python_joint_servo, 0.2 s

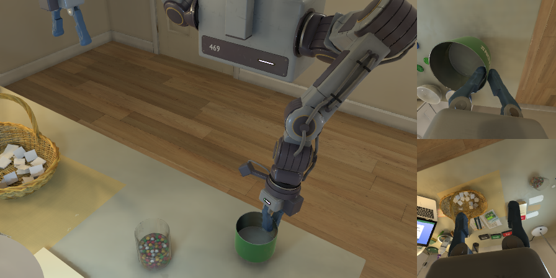R joints 157 -1 4 74 6 -83 -2, 443 -204 1140, 0 0 -100, 0 100 0, 72. L joints 128 33 18 112 28 -9 50, 386 267 817, 14 -7 -99, -95 28 -15, 2. Torso joints 504. Base. Camera 906 464 1433, -66 -46 -59, -57 82 1
right.servo_j([2.732, -0.017, 0.073, 1.285, 0.110, -1.446, -0.035])
right.gripper.move(0.072)
left.servo_j([2.243, 0.573, 0.306, 1.947, 0.490, -0.157, 0.867])
left.gripper.move(0.002)
torso.move(0.504)
base.move(0.000, 0.000, 0.000)

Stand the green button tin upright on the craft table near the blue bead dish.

left.servo_j([2.181, 0.574, 0.301, 1.924, 0.460, -0.115, 0.854])
left.gripper.move(0.000)
